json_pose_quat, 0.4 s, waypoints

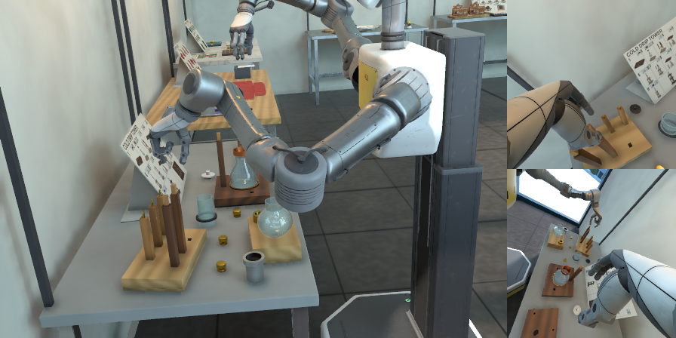R 463 -481 466, 0 0 -100, 45 89 0, 73, tips 11 6 134, 26 95 136, 7 95 136, -11 43 71. L 670 173 302, 0 -18 -98, -98 20 -4, 21, tips 14 -25 134, 17 -77 136, 7 -47 80, -11 -44 71. Base. Camera 456 1425 727, 1 -94 -35, -100 2 -7
{"right": {"position": [0.463, -0.481, 0.466], "rotation": [0.000, -0.231, -0.973, 0.000], "gripper": 0.073, "thumb": [0.011, 0.006, 0.134], "index": [0.026, 0.095, 0.136], "middle": [0.007, 0.095, 0.136], "ring": [-0.011, 0.043, 0.071]}, "left": {"position": [0.670, 0.173, 0.302], "rotation": [0.056, 0.629, -0.772, 0.072], "gripper": 0.021, "thumb": [0.014, -0.025, 0.134], "index": [0.017, -0.077, 0.136], "middle": [0.007, -0.047, 0.080], "ring": [-0.011, -0.044, 0.071]}, "base": [0.000, 0.000, 0.000]}

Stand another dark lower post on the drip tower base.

{"right": {"position": [0.463, -0.481, 0.465], "rotation": [0.000, -0.231, -0.973, 0.001], "middle": [0.007, 0.096, 0.136]}, "left": {"position": [0.675, 0.192, 0.272], "rotation": [0.050, 0.663, -0.744, 0.073], "thumb": [0.014, -0.024, 0.134], "index": [0.016, -0.077, 0.135], "ring": [-0.011, -0.044, 0.072]}}
